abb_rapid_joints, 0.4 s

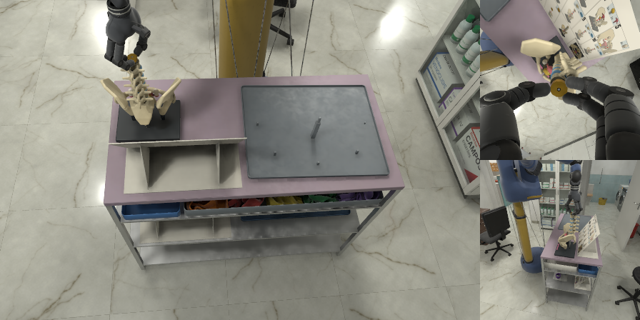R joints 57 130 -75 119 -70 13 159, 178 -829 1249, 0 0 -100, 24 -97 0, 22, tips 0 -27 160, 15 18 161, -15 16 161. Torso joints 945. Base. Camera 1013 -1221 2159, -34 38 -86, 67 74 6
MoveAbsJ [57.5,130.5,-75.1,118.6,-70.4,12.6,159.3], vmax, fine, tool0;
g_MoveTo 21.6;
Set_thumb [0.0,-27.4,159.6];
Set_index [15.2,17.9,161.2];
Set_middle [-15.2,15.5,161.3];
Set_torso [945.0];
Set_base [0.0,0.0,0.0];

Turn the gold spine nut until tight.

MoveAbsJ [57.4,130.5,-75.1,118.6,-70.5,12.5,159.3], vmax, fine, tool0;
g_MoveTo 44.3;
Set_thumb [0.0,-35.7,159.5];
Set_index [15.2,30.5,159.8];
Set_middle [-15.2,30.8,160.1];
